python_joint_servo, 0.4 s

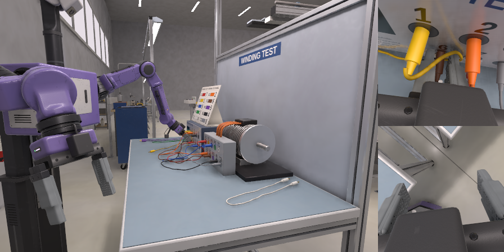R joints 152 99 29 113 -81 -93 65, 471 -476 166, 33 -10 -94, -30 -95 0, 94. L joints 123 27 -30 99 -47 36 22, 508 582 58, 65 28 -71, 39 -92 0, 18. Torso joints 768. Base. Camera 703 -801 351, -14 98 -14, 99 14 -1
right.servo_j([2.646, 1.728, 0.513, 1.981, -1.417, -1.620, 1.131])
right.gripper.move(0.094)
left.servo_j([2.154, 0.466, -0.518, 1.735, -0.824, 0.630, 0.385])
left.gripper.move(0.018)
torso.move(0.768)
base.move(0.000, 0.000, 0.000)

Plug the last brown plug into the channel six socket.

right.servo_j([2.646, 1.724, 0.510, 1.978, -1.417, -1.615, 1.130])
left.servo_j([2.150, 0.459, -0.528, 1.755, -0.814, 0.680, 0.350])
left.gripper.move(0.019)
base.move(0.000, 0.000, 0.001)
